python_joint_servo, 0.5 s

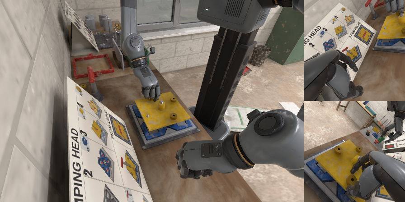R joints 92 42 -127 87 -2 19 86, 539 -8 863, 0 -1 -100, 15 99 -1, 18, tips 17 23 124, 26 70 125, 6 43 74, -13 40 66. L joints 70 57 -101 43 -21 52 95, 686 326 915, 0 0 -100, -57 82 0, 24, tips 17 -19 124, 26 -74 125, 6 -44 75, -13 -41 66. Torso joints 695. Camera 906 402 1324, -51 -55 -66, -75 66 2
right.servo_j([1.604, 0.733, -2.223, 1.516, -0.042, 0.326, 1.498])
right.gripper.move(0.018)
right.move_thumb(0.017, 0.023, 0.124)
right.move_index(0.026, 0.070, 0.125)
right.move_middle(0.006, 0.043, 0.074)
right.move_ring(-0.013, 0.040, 0.066)
left.servo_j([1.217, 1.003, -1.758, 0.748, -0.374, 0.909, 1.655])
left.gripper.move(0.024)
left.move_thumb(0.017, -0.019, 0.124)
left.move_index(0.026, -0.074, 0.125)
left.move_middle(0.006, -0.044, 0.075)
left.move_ring(-0.013, -0.041, 0.066)
torso.move(0.695)

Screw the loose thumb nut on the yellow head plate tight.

right.servo_j([1.520, 0.388, -2.204, 0.855, -0.234, 1.242, 0.867])
right.move_index(0.026, 0.069, 0.125)
right.move_middle(0.006, 0.044, 0.074)
right.move_ring(-0.013, 0.040, 0.067)
left.servo_j([1.214, 1.002, -1.757, 0.747, -0.373, 0.908, 1.653])
torso.move(0.696)
